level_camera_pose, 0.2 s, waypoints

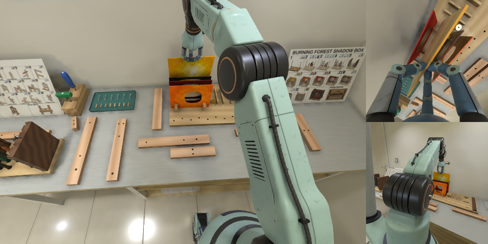R 37 452 645, -1 97 23, 4 23 -97, 1, tips 0 -10 144, 6 5 142, -5 5 143. Base. Camera 742, 0 84 55, 100 0 0
R509613411499597523504523403001t500500500i500500500m500500500 B500500500

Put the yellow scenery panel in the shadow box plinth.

R509605409499597523504523403000t500512493i488492492m512491491
